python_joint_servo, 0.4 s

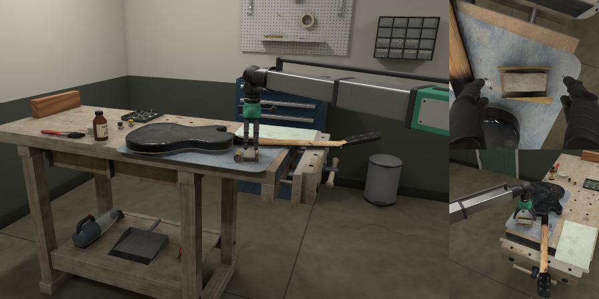R joints 78 199 264 0 -90 -140, 242 -923 73, 0 0 -100, 47 88 0, 126, tips 18 -74 147, 18 74 147, -18 74 147, -18 -74 147. Torso joints 889. Camera 913 279 508, -40 -86 -33, -91 42 1
arm.servo_j([1.366, 0.199, 0.264, 0.000, -1.576, -2.445])
arm.gripper.move(0.126)
arm.move_thumb(0.018, -0.074, 0.147)
arm.move_index(0.018, 0.074, 0.147)
arm.move_middle(-0.018, 0.074, 0.147)
arm.move_ring(-0.018, -0.074, 0.147)
torso.move(0.889)

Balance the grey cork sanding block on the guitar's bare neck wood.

arm.servo_j([1.361, 0.200, 0.264, -0.001, -1.576, -2.407])
